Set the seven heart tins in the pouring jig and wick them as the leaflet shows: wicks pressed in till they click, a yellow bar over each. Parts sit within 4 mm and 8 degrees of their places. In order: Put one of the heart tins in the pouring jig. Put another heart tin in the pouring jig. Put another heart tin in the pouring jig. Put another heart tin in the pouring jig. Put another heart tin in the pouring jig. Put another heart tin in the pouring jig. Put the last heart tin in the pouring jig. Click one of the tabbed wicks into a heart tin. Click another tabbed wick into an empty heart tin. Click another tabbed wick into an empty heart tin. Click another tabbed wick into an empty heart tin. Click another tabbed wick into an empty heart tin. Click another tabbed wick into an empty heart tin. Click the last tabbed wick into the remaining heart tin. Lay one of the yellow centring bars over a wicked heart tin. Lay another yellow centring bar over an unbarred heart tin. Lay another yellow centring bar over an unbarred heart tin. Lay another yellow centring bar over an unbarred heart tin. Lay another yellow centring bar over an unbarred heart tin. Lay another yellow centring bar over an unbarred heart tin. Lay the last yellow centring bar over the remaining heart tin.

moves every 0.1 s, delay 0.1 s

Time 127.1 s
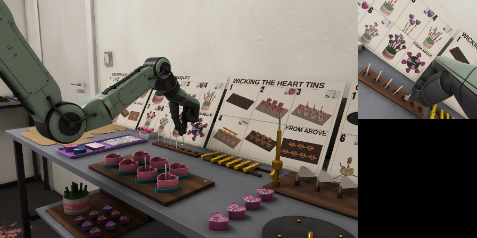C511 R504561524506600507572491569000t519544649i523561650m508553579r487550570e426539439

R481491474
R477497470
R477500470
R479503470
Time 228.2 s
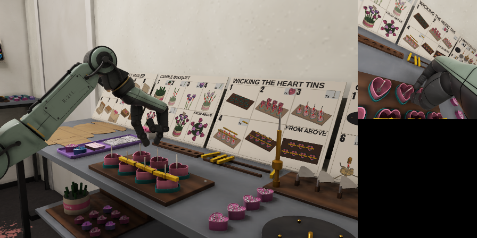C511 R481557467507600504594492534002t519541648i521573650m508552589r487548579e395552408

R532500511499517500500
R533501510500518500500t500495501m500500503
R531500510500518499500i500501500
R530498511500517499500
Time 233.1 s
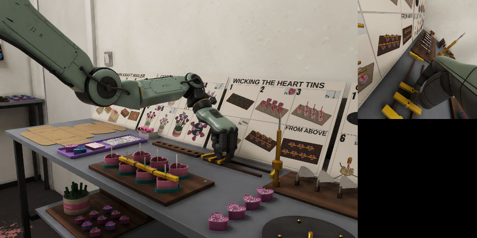C511 R535578488507600494565491424000t519542649i522568650m508553587r487549577e445519454

R500486499m500500496r500500497
R500481500m500500496r500500497
R496478500t502509497m500500496r500500497
R491477499500498501500m500500496r500501497
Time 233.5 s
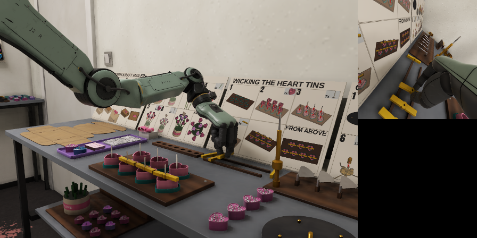C511 R535572487507600494565491424000t519543649i521569651m508553582r487548574e445519454

R487482499500492501500
R485489499500486500500m500500497r500501497
R481492499500483500500
R478492498500482500500m500501498r500501498
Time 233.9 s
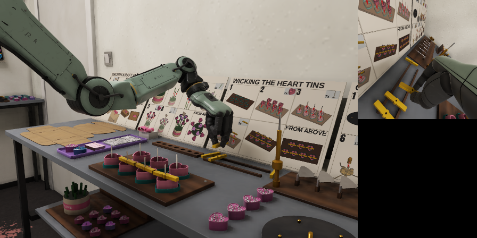C511 R530564487507600495573492432000t519542649i522568651m508553578r487549570e440526450

R476493498500482500500
R476493499499483500500m500501499r500502499
R476494499499483500500
R475495499500482500500
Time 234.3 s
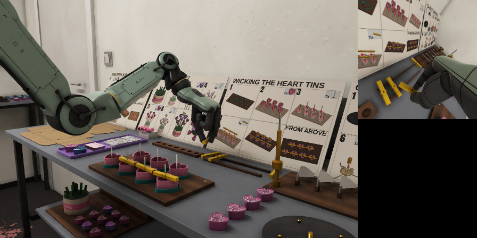C511 R520560487508600497588491454000t519542648i522568651m508554576r487551568e429536443

R474494498500482501500
R474493497500483501500
R473494497500483500500
R471497497500482500500
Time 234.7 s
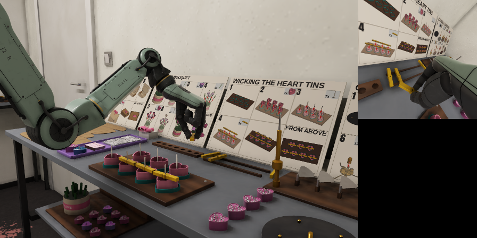C511 R509557486509600499597491480000t519542648i522568651m508554576r487552568e420542435

R468498496500482501500
R465497494500483501500
R463499493500483501500
R462501492500483501500
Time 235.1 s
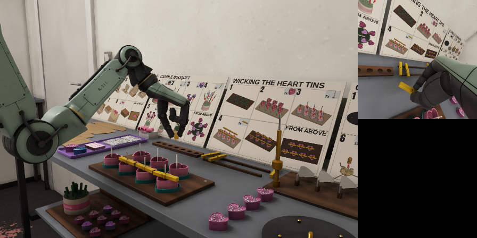C511 R495556485509600501599491507000t519542648i522568651m508554576r487552568e410548425

R462501491500484501500
R461501491500484501500
R461501493500484501500
R462501494500484501500
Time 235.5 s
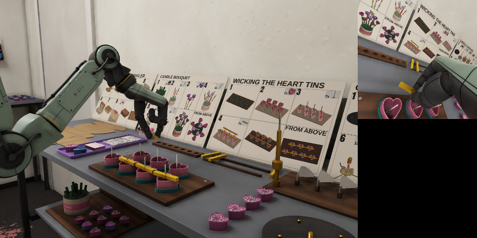C511 R478556481509600503594491532000t519542648i522568651m508554576r487552568e399552414

R465501494500485501500
R468500493500486501500
R471500493500488501500
R473500494500489501500
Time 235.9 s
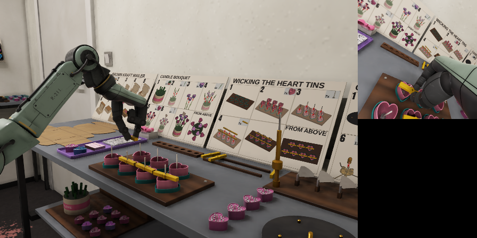C511 R462556479508600505585491553000t519542648i522568651m508554576r487552568e390553404

R478501496500490501500
R484502497500492501500
R489504498500495501500
R492506498500497501500
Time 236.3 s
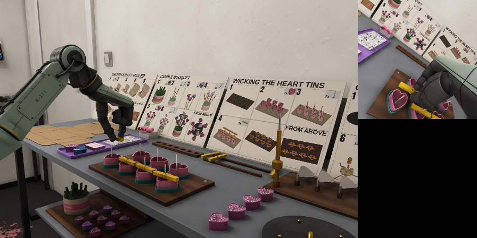C511 R452556477507600506576491565000t519542648i522568651m508554576r487552568e385552397

R496507499
R498506500
hold
R500501501
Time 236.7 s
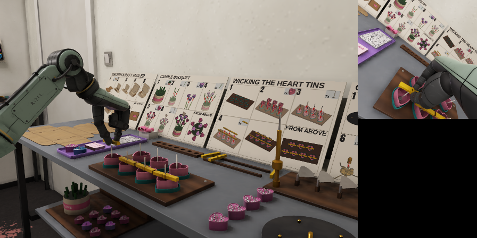C511 R450559477506600506574491567000t519542648i522568651m508554576r487552568e382552394

hold
hold
hold
R500502500500502500500
R500504500500504500500
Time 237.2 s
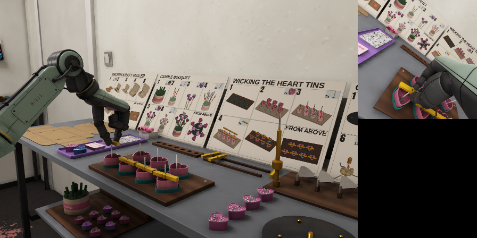C511 R450559477506600506574491567000t519542648i522568651m508554576r487552568e382552394

R500505500
R500504500
R500504500
R500504500
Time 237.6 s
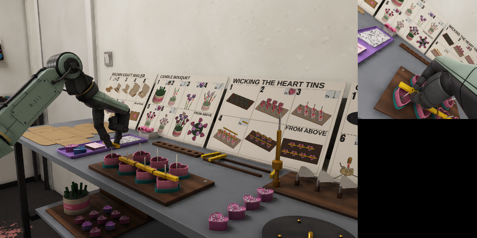C511 R450561477506600506576492564000t519542648i522568651m508554576r487552568e382552393

R500504500
R500505499
R500505499
R500505500
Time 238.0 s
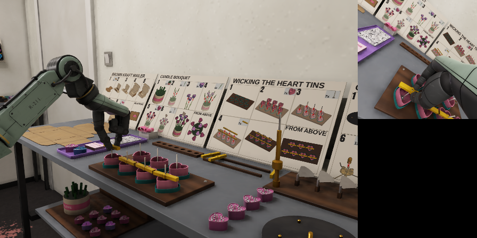C511 R450563477506600506576491564000t519542648i522568651m508554576r487552568e381552392

R500505500
R500505500
R500505500
R500505501
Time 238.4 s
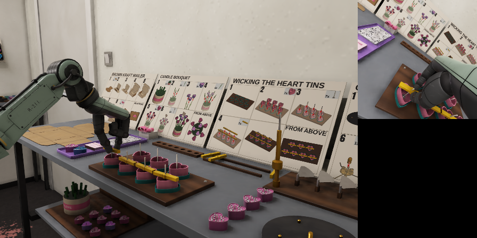C511 R450565477506600506576492564000t519542648i522568651m508554576r487552568e380552391

R500505501
R501505500
R501504500
R500503500
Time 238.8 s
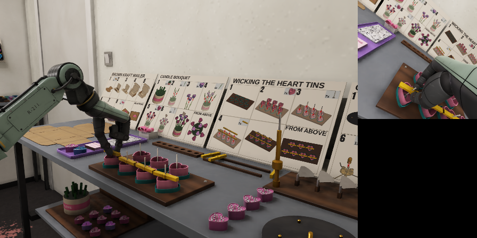C511 R450567477506600506576492564000t519542648i522568651m508554576r487552568e380551390

Rt503509498
hold
hold
Rt501505499i501496499
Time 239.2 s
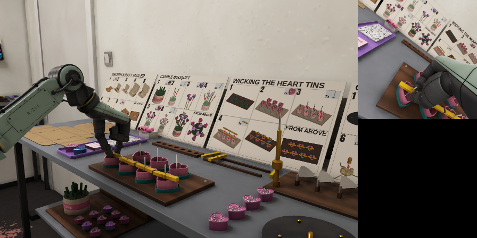C511 R450568477506600506576492564000t520542649i522568651m508554576r487552568e379551390

Rt499500500i500501500
hold
Rt500499500
Ri500501500
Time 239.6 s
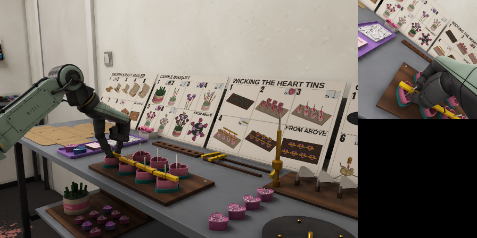C511 R450568477506600506576491564002t520541649i522570651m508554576r487552568e379551390

Rt500498500
Rt500495499i499505499m500500501r500500501
Ri499505499m500501504r500498505
Rt499497500m500499508r500497508
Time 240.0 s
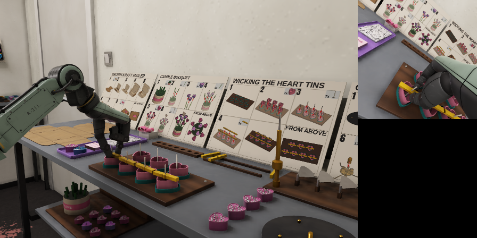C511 R450568477506600506576491564005t520539649i521571651m508554576r487552568e379551390

Rt499500500i500502500m500496507r500497508
Rt500501500m500498507r500499506
Rm500500506r500500504
hold
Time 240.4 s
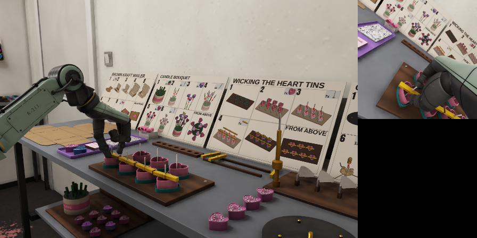C511 R450568477506600506576491564008t519537649i521576650m508551584r487548577e379551390

Ri500499500
Rm500500501r500500501
R500496500
R499491500
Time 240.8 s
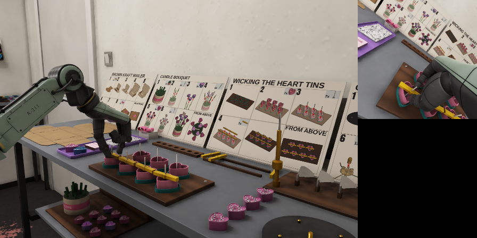C511 R450568477506600506576491564008t520537648i521575650m508553589r487549579e379551390

R499485500
R500479499
R506477500500503500500
R514482502500508500500
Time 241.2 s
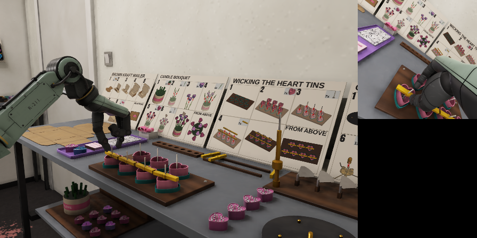C511 R450562477506600506576491564008t520537648i521575650m508552589r487549580e381552392

R522490504500512500500t500502500i500498500
R529497506500515500500t500503499i500497499r500500499
R532500507500517500500t500500501i500499500r500499500
R532500507499517500500t499500500
